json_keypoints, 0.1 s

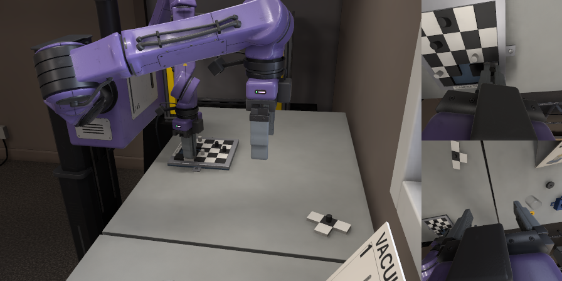R 527 -370 1117, 0 0 -100, 0 -100 0, 94. L 259 -5 884, 0 0 -100, -27 -96 0, 11. Base. Camera 601 -1015 1423, -24 87 -43, 97 24 -4
{"right": {"points": [526.5, -369.7, 1237.2, 526.5, -312.6, 1117.3, 526.5, -426.6, 1117.2]}, "left": {"points": [259.7, -4.8, 1003.9, 255.2, -19.6, 883.9, 263.7, 10.6, 883.9]}, "base": [0.0, 0.0, 0.000]}

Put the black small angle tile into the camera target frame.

{"right": {"points": [526.8, -369.3, 1237.1, 526.8, -312.3, 1117.2, 526.8, -426.3, 1117.1]}, "left": {"points": [260.4, -6.1, 999.3, 257.4, -15.7, 879.3, 262.8, 3.6, 879.3]}, "base": [-0.3, 0.0, 0.000]}
